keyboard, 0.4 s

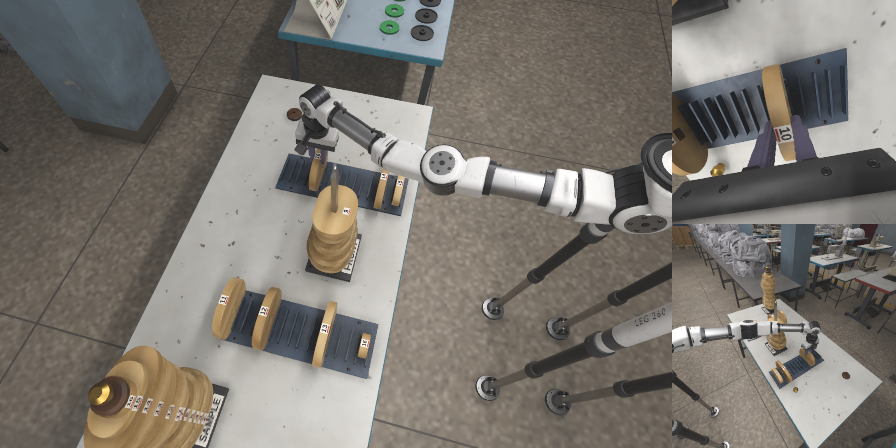R -45 949 743, 0 100 0, -97 0 25, 21. Base. Camera 1057, 1 88 48, 100 -1 0

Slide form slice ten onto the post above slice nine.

> r11 x21
